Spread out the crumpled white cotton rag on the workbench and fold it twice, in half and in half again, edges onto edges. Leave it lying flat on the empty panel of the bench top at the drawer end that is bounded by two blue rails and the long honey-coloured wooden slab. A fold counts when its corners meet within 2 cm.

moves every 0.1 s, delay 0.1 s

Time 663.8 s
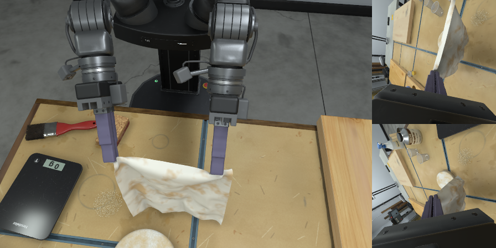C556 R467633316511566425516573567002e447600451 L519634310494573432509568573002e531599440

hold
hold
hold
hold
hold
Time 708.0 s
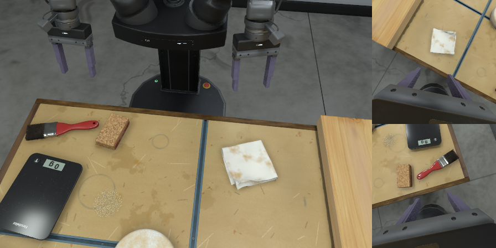C556 R421669409496597474401500517079e412573505 L549661389504597474401500485080e554571488

hold
L496503488500500501490
L492507474500499501473
L488513463500498501500
L486515455499498502460
L486516452499499502464
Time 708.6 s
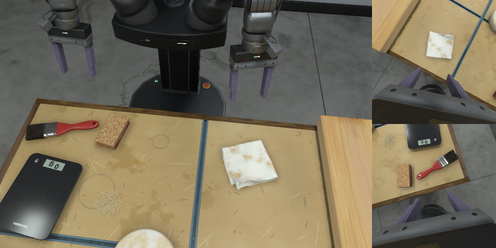C556 R421669409496596474401500517079e412573505 L546665379503597475401499484073e539572477

L485515452499499502460
L484515453498498502465
L485515453498498502462
L486515453498498502500
L488516455498498502472
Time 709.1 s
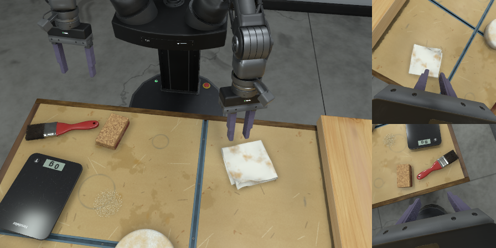C556 R421669409496596474401500517079e412573505 L538674352501597475402496480028e528587451

L492518461
L496519468
L500519476
L503516483
L502508491499500501500
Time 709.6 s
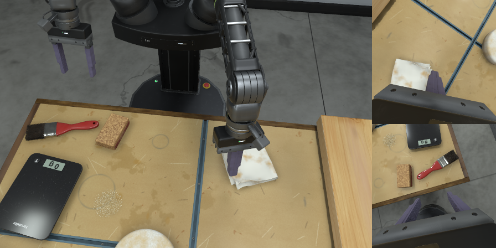C556 R421669409496596474401500517079e412573505 L535685333500597474403494478000e528608434

hold
L500499501
hold
L500500500
L499508500499499500500
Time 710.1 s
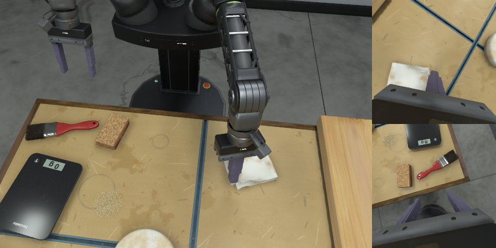C556 R421669409496597474401500517079e412573505 L535688330499596474403493479000e529611432

L499517501498498499500
L498519502
L499516501
L501513501
L501509501
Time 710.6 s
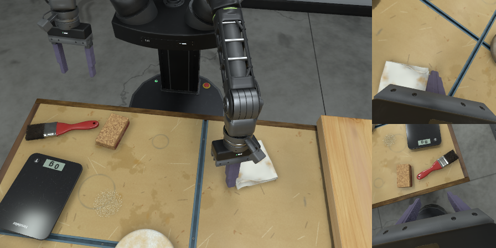C556 R421669409496597474401500517079e412573505 L534696330500596472403494477000e528613432

L501505499
L502501497
L503501496
L503500496
L502495498
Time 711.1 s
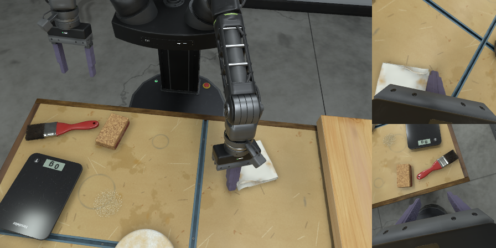C556 R421669409496597474401500517079e412573505 L535698328500596472403494477000e529616430

L500489500
L497482501
L496479500
L497479500
L497482500
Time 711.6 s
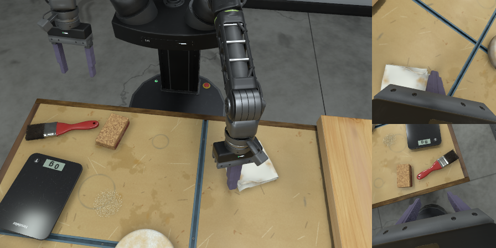C556 R421669409496597474401500517079e412573505 L534691327500596472403493477000e529614431

L498489501
L500496501
hold
hold
hold
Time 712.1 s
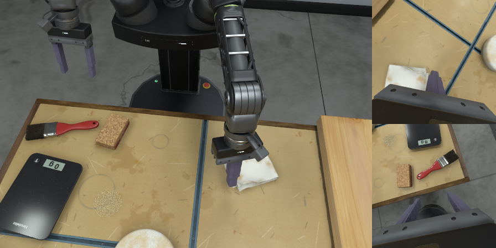C556 R421669409496597474401500517079e412573505 L534687327500596472403494477000e529614431

hold
L501500502499505500514
L502501502498510499508e500494503
L502501502497514499500
L502500501497516499510
L503500501498516499500
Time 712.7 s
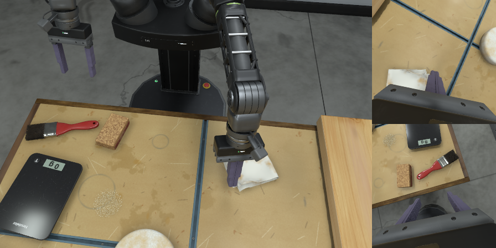C556 R421669409496597474401500517079e412573505 L534687327497595470401494490004e529612432

L503501501498516499508
L503502501497517498500
L502501502497517498504
L503500502498516499500
L502501501498516499504
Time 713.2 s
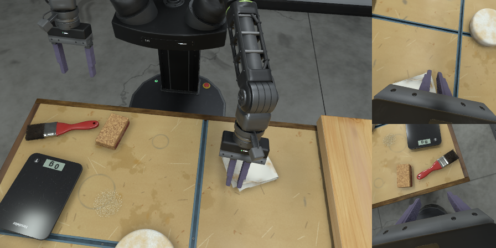C556 R421669409496597474401500517079e412573505 L536688327490594467403498522018e534609433

L503501501497517499500
L503501502497517499503
L503502502498515499500
L502504501498513499500
L501508502499509499500
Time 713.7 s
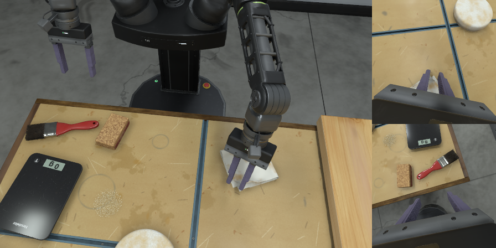C556 R421669409496597474401500517079e412573505 L537690328482593468414501551025e540610433

L502511502499505499500
L501512502
L501512502
L500510502
L500509502
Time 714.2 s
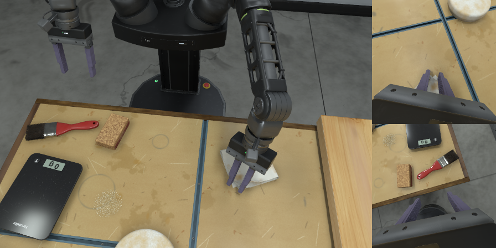C556 R421669409496597474401500517079e412573505 L538696328480593468420503559025e542612432

L501505501
hold
hold
L500502501500500500496
hold
L501502501501500500496
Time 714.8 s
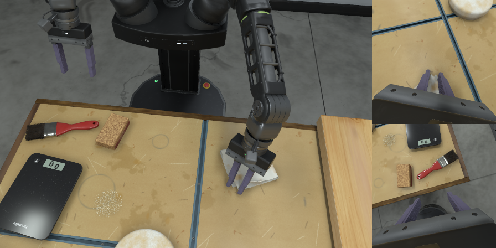C556 R421669409496597474401500517079e412573505 L538698328480593468420503559025e542613431

hold
L500502501500500500500
hold
L500502502500500500495
L500502501
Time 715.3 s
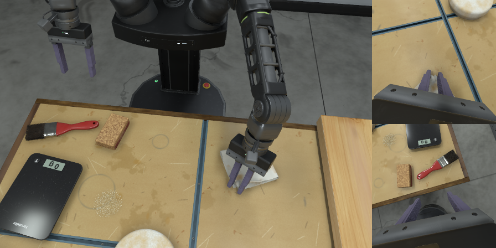C556 R421669409496597474401500517079e412573505 L538698328480593468420503559021e542613431

L501502501500500500496
L502502500
hold
L502502500
L502502500
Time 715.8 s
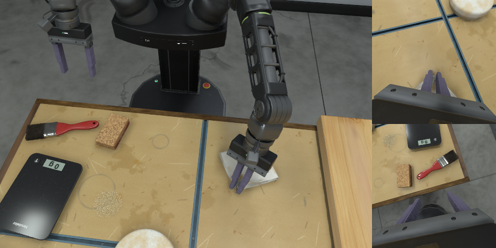C556 R421669409496597474401500517079e412573505 L538698328480593468420503560012e543613431

hold
L501502501
hold
hold
L500497501501500500503
L500493501501500500518
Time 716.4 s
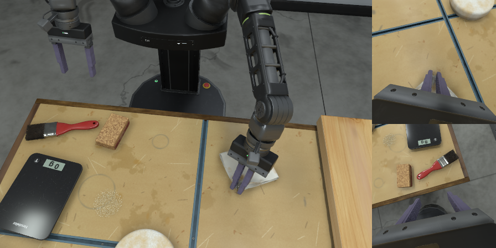C556 R421669409496597474401500517079e412573505 L539697327480593468420503560012e543614431

L500493501
L500494501
hold
L499498500500500500507
L498492499
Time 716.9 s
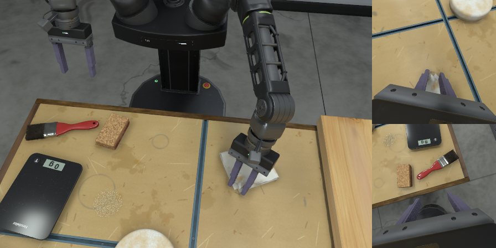C556 R421669409496597474401500517079e412573505 L539695327480593469420503560033e543614431

L497485498500500500509
L494479498
L492477500500500500509
L492477501
L493482502
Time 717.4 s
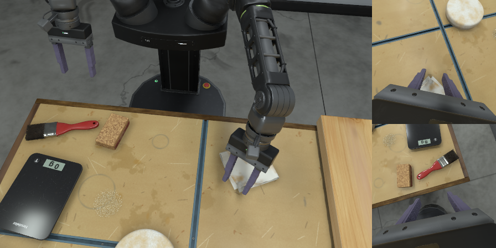C556 R421669409496597474401500517079e412573505 L536686326480593469420503560050e542613431

L496489503
hold
L500499501
hold
L501500501500500500460
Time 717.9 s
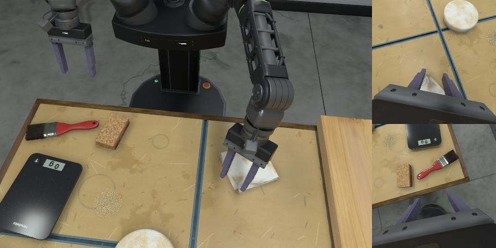C556 R421669409496597474401500517079e412573505 L535682326480593469420503560050e541611432

L505504502500500501460
L509509502500500501460
L511511501500500501460
L511511501501500501460
L510511501
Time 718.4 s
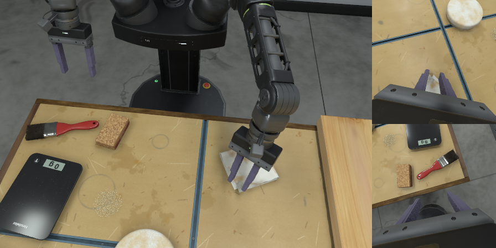C556 R421669409496597474401500517079e412573505 L539687326479593469420501559026e543613431

L508512501500500501500
L504511501e499505497
L501510501
L499509500
L499510500
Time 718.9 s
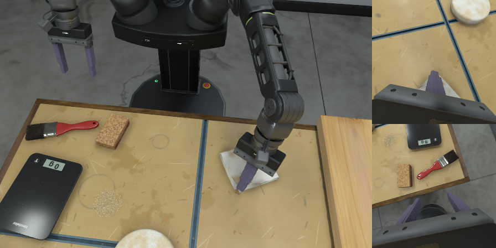C556 R421669409496597474401500517079e412573505 L541693326478593470420500560000e544616430

L499509500
L499508500
L499505500
hold
hold
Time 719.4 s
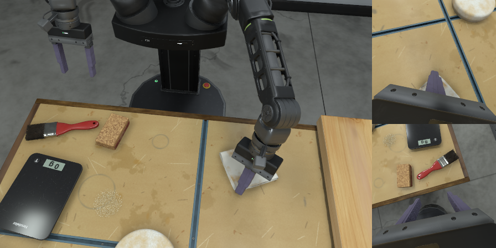C556 R421669409496597474401500517079e412573505 L541697326478593470420500560000e544619429

L500499501
L500491501
L500482502
L498475506500499500500
L496472511501497499528
L492472518502495499500
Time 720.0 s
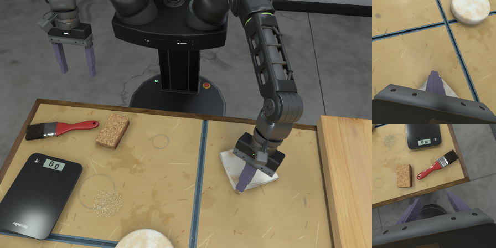C556 R421669409496597474401500517079e412573505 L540691326478593470419500559000e544615430

L490474523502494499540
L491478521501495499500
L493483517501496499500
L497491510
hold
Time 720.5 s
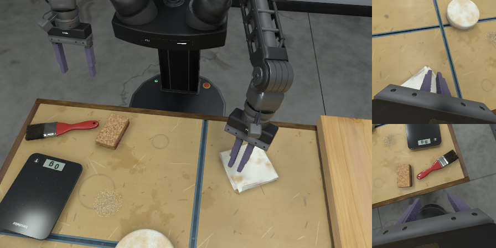C556 R421669409496597474401500517079e412573505 L536678336482594470414500551019e539599440

L500500501501500500500
L500499501
hold
hold
hold
L503496513500497499505
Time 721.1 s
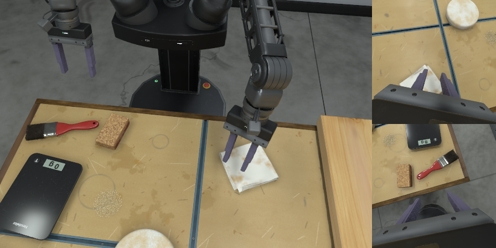C556 R421669409496597474401500517079e412573505 L536678337483594470414500551040e539598440

L507492526501494499512
L509486537501492499500
L512485543502490498520
L512485547503489497500
L513485548503489497520e502474539
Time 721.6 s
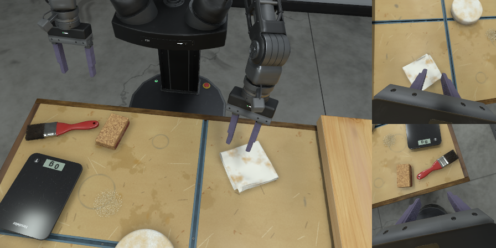C556 R421669409496597474401500517079e412573505 L539673351488595470408501540048e540585453

L513485548503489498500
L513485548503489498510
L513485547503489497500
L512485545503490497504
L510488537502491498500
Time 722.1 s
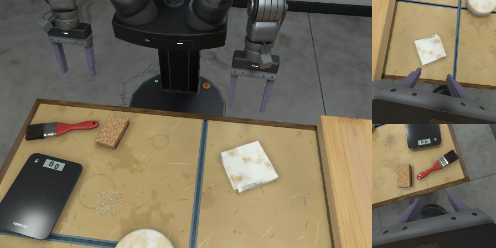C556 R421669409496597474401500517079e412573505 L546665377498596472402504520076e547573477

L508491528502493498500
L505495516
hold
hold
hold
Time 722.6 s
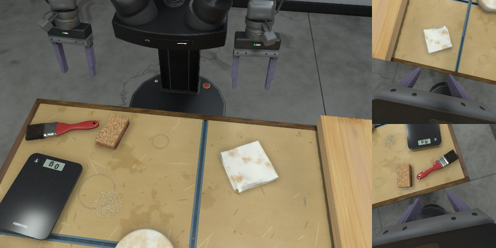C556 R421669409496597474401500517079e412573505 L549661389503597474401506511080e558573487

hold
hold
hold
hold
hold
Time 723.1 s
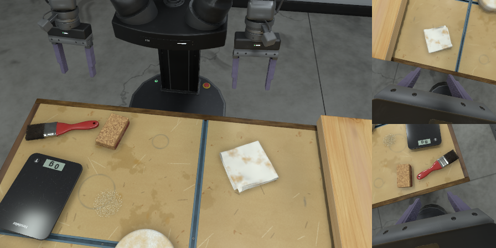C556 R421669409496597474401500517079e412573505 L549661389503597474401506511080e558573487

hold
hold
hold
hold
hold
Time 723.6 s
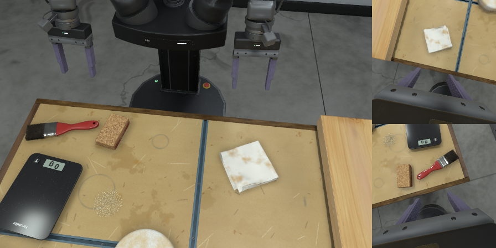C556 R421669409496597474401500517079e412573505 L549661389503597474401506511080e558573487

done
